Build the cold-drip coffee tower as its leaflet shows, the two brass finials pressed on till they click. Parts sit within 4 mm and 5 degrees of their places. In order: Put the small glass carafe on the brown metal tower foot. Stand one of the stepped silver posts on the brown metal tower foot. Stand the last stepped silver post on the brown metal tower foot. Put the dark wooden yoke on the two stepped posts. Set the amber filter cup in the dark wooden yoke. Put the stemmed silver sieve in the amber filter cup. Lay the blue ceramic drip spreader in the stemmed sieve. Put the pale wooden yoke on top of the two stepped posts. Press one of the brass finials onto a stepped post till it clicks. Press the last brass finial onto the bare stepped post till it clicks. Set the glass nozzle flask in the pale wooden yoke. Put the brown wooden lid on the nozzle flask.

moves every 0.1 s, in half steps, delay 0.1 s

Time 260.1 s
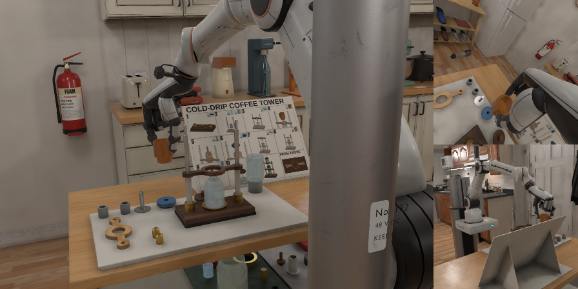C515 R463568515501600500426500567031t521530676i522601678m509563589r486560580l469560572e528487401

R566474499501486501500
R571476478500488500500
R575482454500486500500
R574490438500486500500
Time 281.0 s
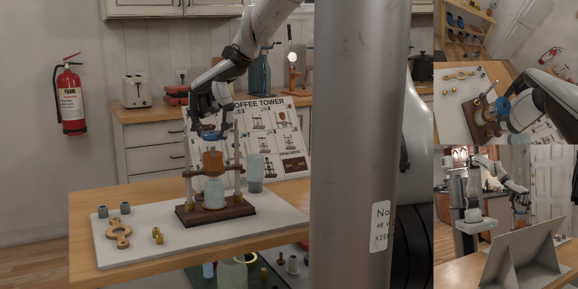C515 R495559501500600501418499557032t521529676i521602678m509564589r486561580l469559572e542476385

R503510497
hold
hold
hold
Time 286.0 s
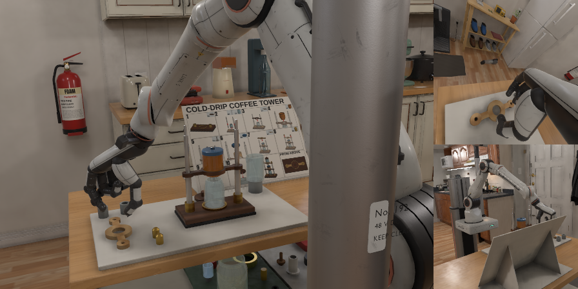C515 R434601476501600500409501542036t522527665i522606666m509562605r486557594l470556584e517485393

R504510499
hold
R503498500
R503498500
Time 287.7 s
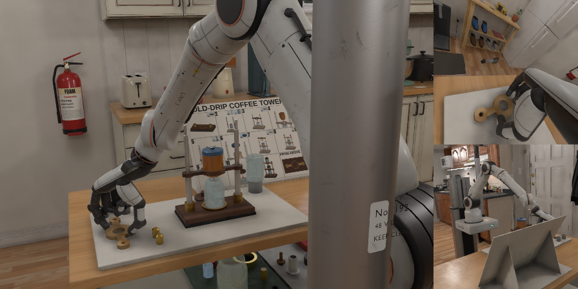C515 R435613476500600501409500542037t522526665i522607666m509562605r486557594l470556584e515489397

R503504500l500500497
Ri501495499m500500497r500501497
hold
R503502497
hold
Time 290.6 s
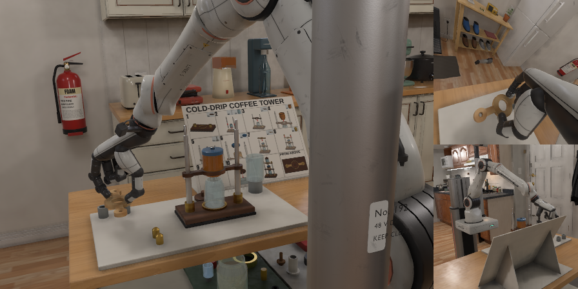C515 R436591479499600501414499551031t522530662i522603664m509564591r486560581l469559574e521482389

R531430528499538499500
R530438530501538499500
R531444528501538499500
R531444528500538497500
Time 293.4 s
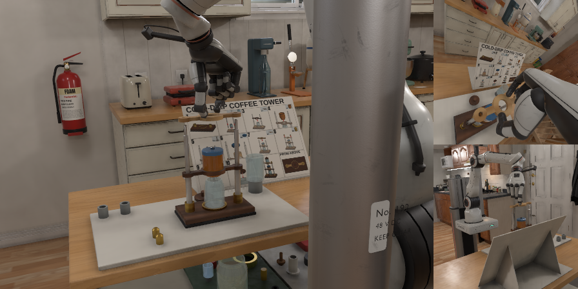C515 R495546502501600500544500590032t522530662i522603664m509564589r485561579l468559572e533474378

R503512494
R503512494
R503508497
R503512497
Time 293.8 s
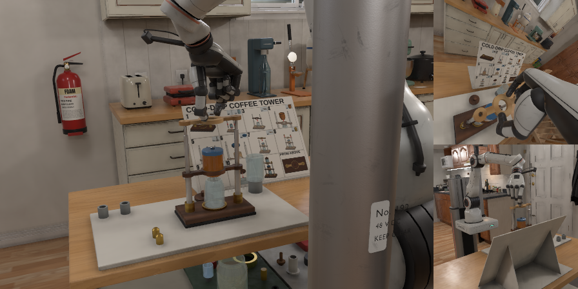C515 R495548501501600500544499590032t522530662i522603664m509564589r485561579l468559572e533474378

R503518497
R504522499
R504522499
R501516499
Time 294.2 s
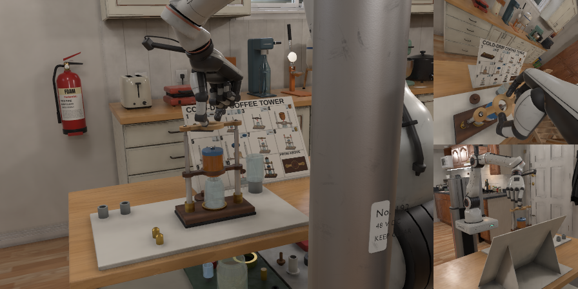C515 R495553501502600500544499590032t522530662i522603664m509564589r485561579l468559572e532474378

R501510499
hold
hold
hold
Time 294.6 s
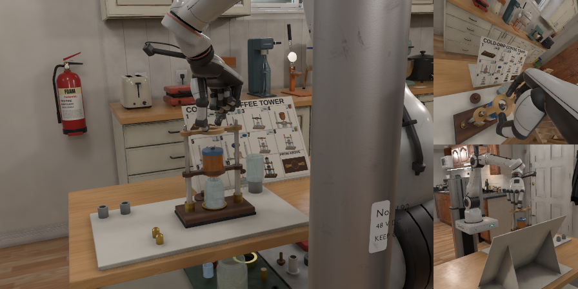C515 R495555501501600501544499590032t522530662i522603664m509564589r485561579l468559572e532474378

Rt501513497i501488498
Rt504503506i500501508m500500502r500500501
Rt502484514i498523515m500499507r500498503l501499502
Rt500464514i497540511m500498512r500498505l502497504
Rt495462508i499542504m499499512r500498507l502497509
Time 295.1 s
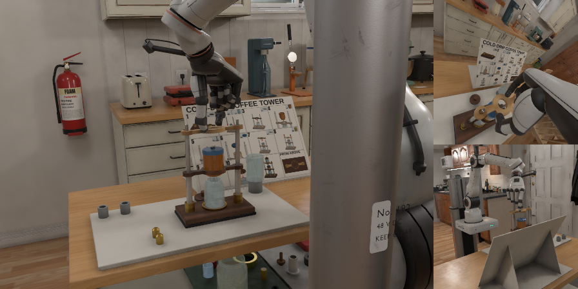C515 R495553501501600502544498590045t524522673i521614677m509563594r486560581l469558574e532474378

Rt498473500i502522497m499500508l501498506
Rt500488498m500500504r501496506
Rt501493498m500500502r500497505l500500503
Rt500496499
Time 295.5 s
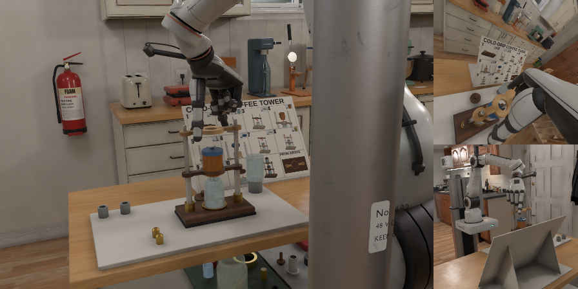C515 R495555501501600501544499590094t522488676i521643678m509562605r486556589l470556580e532474379

Rr500501502
Rr500501502l501500502
Rr500501502
hold
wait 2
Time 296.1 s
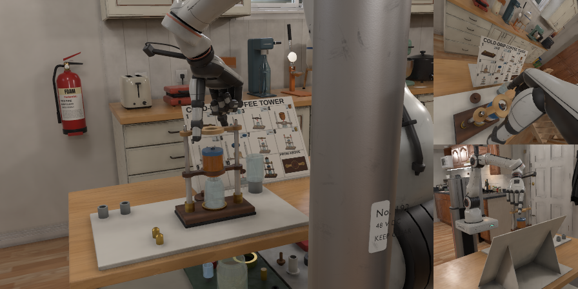C515 R495555501501600500544499590097t521485675i522643678m509562605r486557594l470556584e532474378

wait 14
Rt500504501i500501499
R501486499t500510501i500496500
R500472497t500515501i500491500
R499454490500502500500t500513500i500493499
R496444479t500512500
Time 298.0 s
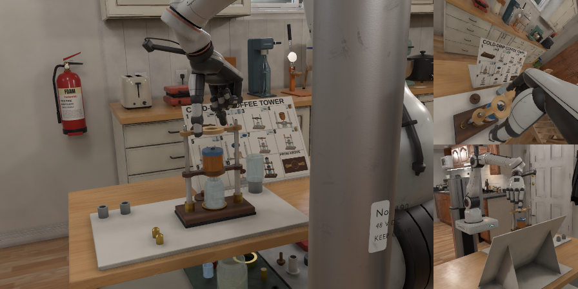C515 R495552501501600500545499589079t522498677i522633680m509562605r486557594l470556584e532474378

R492450458500502500500t500512500i500494499
R485468436500506500500t500513500i500490499
R474490419500510500500t500511500i500489500
R464506412500512500500t500510500i500489500
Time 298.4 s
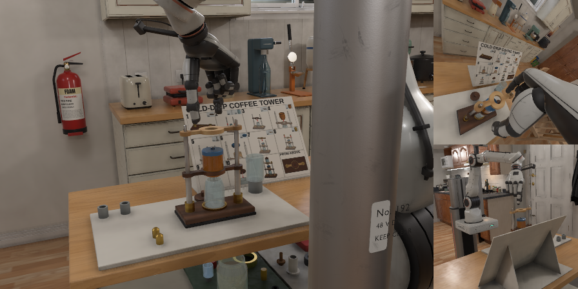C515 R492543491501600501548498588058t522513677i522623678m509562605r486557594l470556584e534472372

R447518418497514500500t500510500i500488500
R430526432497514500500t500509500i500488500
R418534452497514500500t500509500i500488500
R414540467496514501500t500498500i500499500
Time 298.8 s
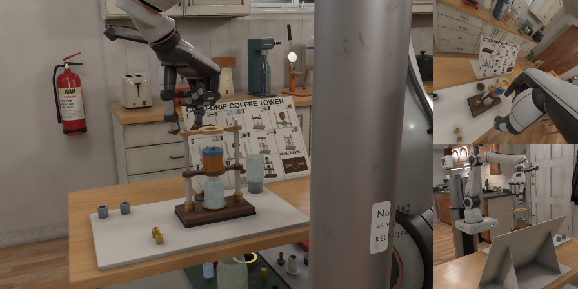C515 R479547475501600502557498582039t522525677i522608678m509562605r486557594l470556584e534471366

R422556481496514501500t500508499i500490499m500500498r500501498l500500499
R436574490497514500500t500501500i500497500m500500501r500501500l500500501
R456592493499514501500t500504500m500500501
R473600493499514501500t500508499i500493499m501500500r499500500l500500499
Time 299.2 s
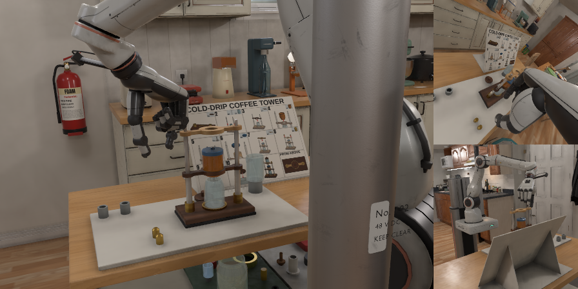C515 R463560471502600501566498576031t522530676i522601678m509562605r486557593l470556585e522475373

R486606494499516501500t501520496i502480495m500500496r500500496l501500496
R492608497500514503500t500502500i500498500m499500500r500499500l501500500
R496600499500510503500t500493502i499509502m499500502r500500502
R500590497500506503500t499489502m500500503l500500502
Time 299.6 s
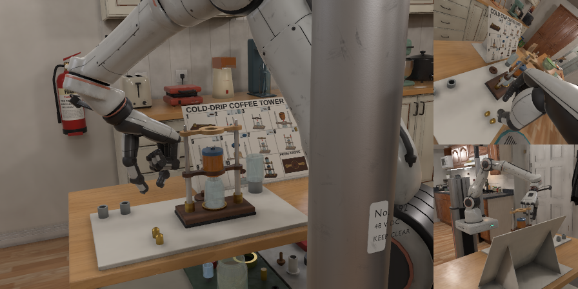C515 R460584470501600500573499568017t522539675i523593677m508562604r486557592l470556583e512481380

R503574497
R504552499
R504532499
R503520497
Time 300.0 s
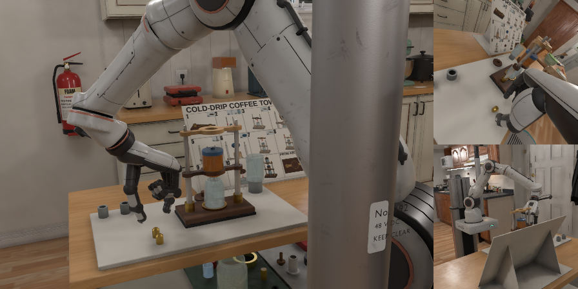C515 R459599470501600500575500566029t521532676i522602678m509562606r486557594l470556585e507486384

R503508497
R501502499
hold
hold
R504496499500502500500
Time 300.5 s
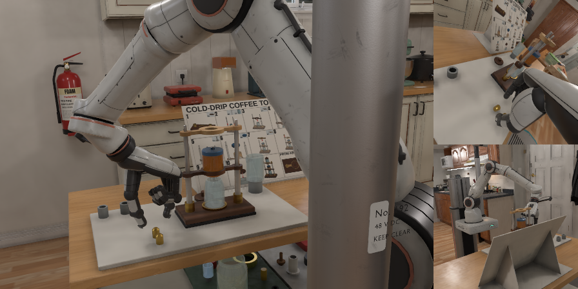C515 R459601470500600500575500567029t521532676i522602678m509562606r486557594l470556585e506486385

hold
R503504500t500505501i500494500
R501514499
R501524501t500506500i500494500
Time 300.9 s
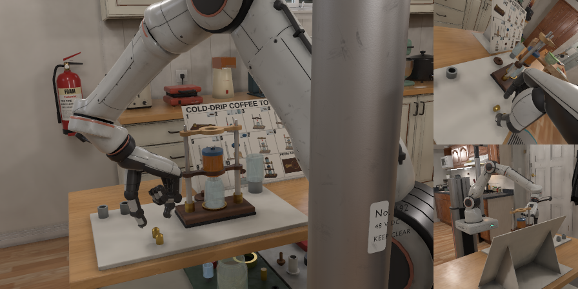C515 R459601470500600500575500566027t521533677i522601678m509562606r486557594l470556585e506487385

R501532501t500506500i499494500
R503530500t500506500i500494500
R504520499t500505500i500493500
R503510497t500505500i501493500
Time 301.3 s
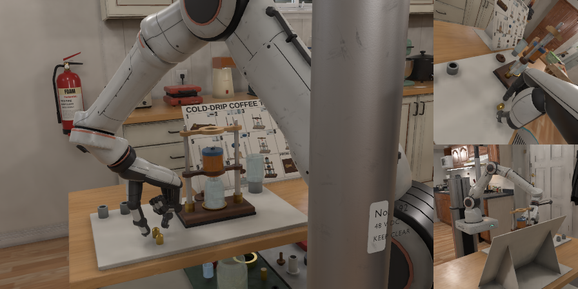C515 R459608470501600500575500566015t522540677i522593679m509561606r486557594l470556585e504489387

R501506499t499505500i500493500
Rt499505500i500493500
Rt500506500i501493500
Rt500506499i500497499
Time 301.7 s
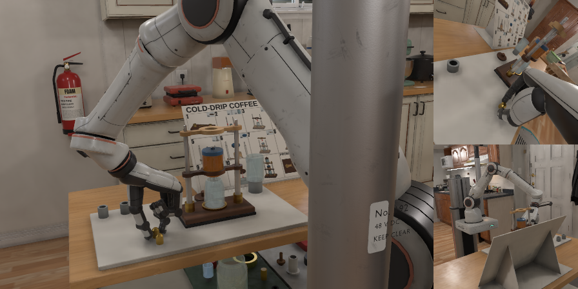C515 R459610470501600500575500566005t521546677i522584679m509562606r486557594l470556585e503490388

Rt501507498i501492497m500500499r500500499l500500499
Rt501514495i502485494m500500495r500500496l501500496
Rt502519493i504479492
R503492497i503480493m500500495r500500496l501501496
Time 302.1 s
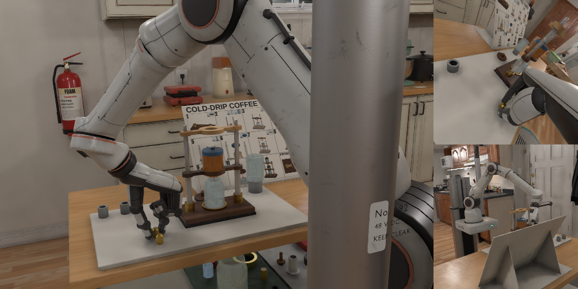C515 R459610470500600500575500566003t521548677i522582678m509562604r486557592l470556583e503490388

R504486499m500500495r500500496l501501496
R503474500r500500496
R501460501500498500500m500500496r500501496l500501497
R501440501500496500500m500500496r500501496l500501497
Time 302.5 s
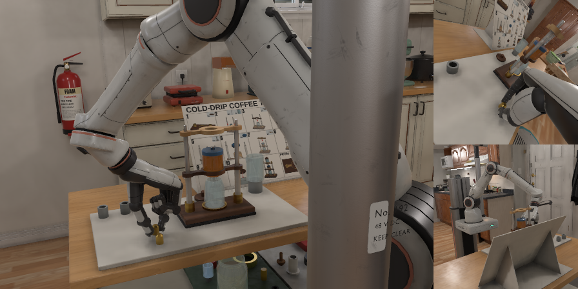C515 R459607470500600500575500566002t521549676i522582678m509562598r486557587l470557578e504489387

R501420499500492500500
R504404499500488500500m500500496r500501496l500501497
R507396504500482500500m500500496l500501497
R510396510500478500500
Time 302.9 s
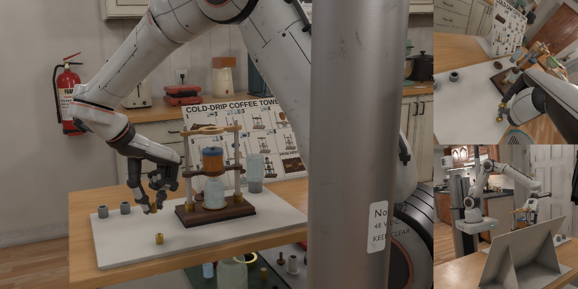C515 R459591470500600500571500570002t521549676i522582678m509562594r486558583l470558575e510483382

R514394514500478500500m500501497r499502498l500501499
R520394520500478500500
R525396526500476500500
R528404531500476500500
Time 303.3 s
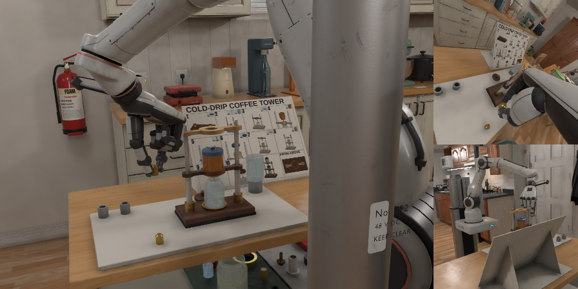C515 R462569474500600500558500581002t521549676i522582678m509564590r486560580l469559572e520477376

R534410540500476500500
R539420545500478500500
R545430551501482501500
R544444553501486501500
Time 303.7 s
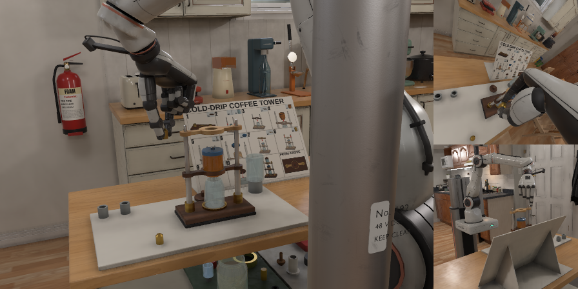C515 R469549482501600500543500590002t521549676i522582678m509564589r486560580l469560572e527474373

R539460548501492501500
R532480538503496500500
R524500527
R515512516
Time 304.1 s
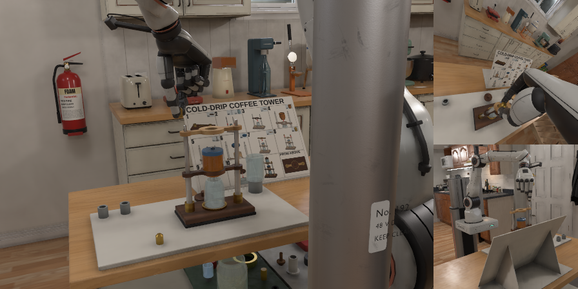C515 R477541493500600500535500593002t521549676i522582678m509564589r486560580l469560572e529474375

R507516507
R503512500500500500500
hold
hold
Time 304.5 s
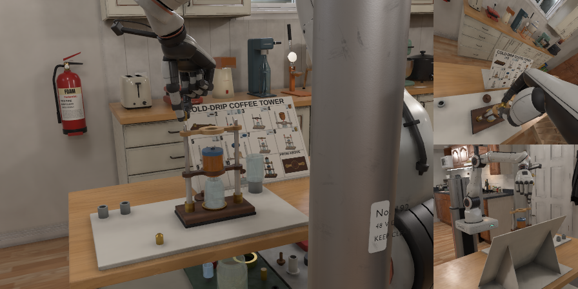C515 R478544495500600500535500594002t521549676i522582678m509564589r486560580l469560572e529474377

hold
R503500497504500499500
R503504497507500496500
R503506494509500494500
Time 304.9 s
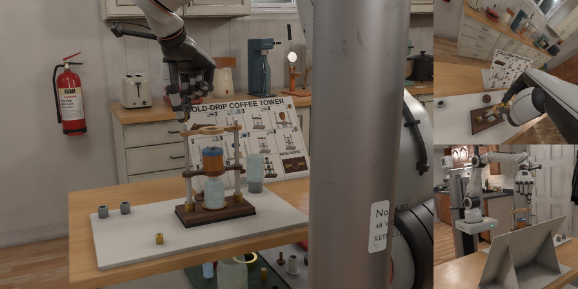C515 R478545495501600502535498594002t521549676i522582678m509564589r486560580l469560572e529474376

R501506493509500494500
R501506496
R503508497503500500500
R504512499
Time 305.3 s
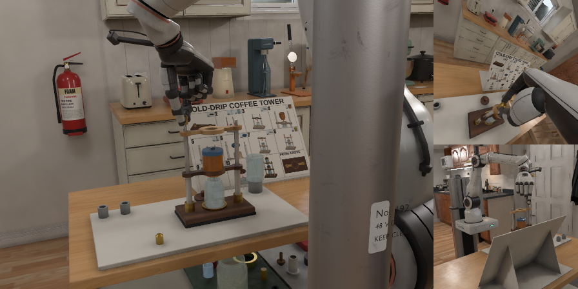C515 R478546495504600506535492593002t521549676i522582678m509564589r486560580l469560572e529474375

R504514499
R503514500
R503514500
R503510497
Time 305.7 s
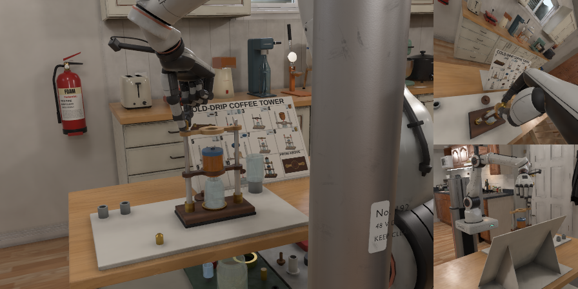C515 R479550495504600507535492593002t521549676i522582678m509564589r486560580l469560572e529474375

R503506497
R503506497
hold
R501500499
R501496499
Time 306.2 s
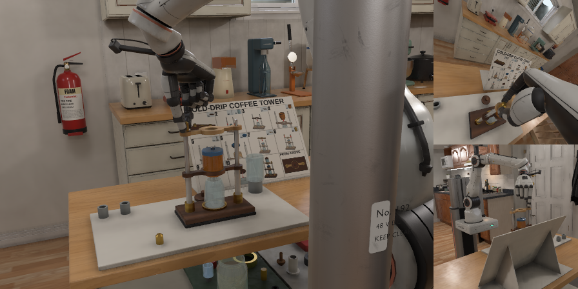C515 R479550495504600507535492593002t521549676i522582678m509564589r486560580l469560572e529474375

R503494500
R503492500
R501490499
hold
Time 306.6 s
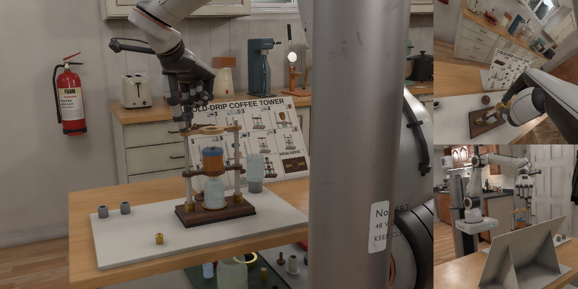C515 R479550495504600506535492593002t521549676i522582678m509564589r486560580l469560572e529474375

hold
hold
R501498499t501513496i503485495r500501500
R503500497t500504499i501495499
R503500497t500499500i500501500r500499500
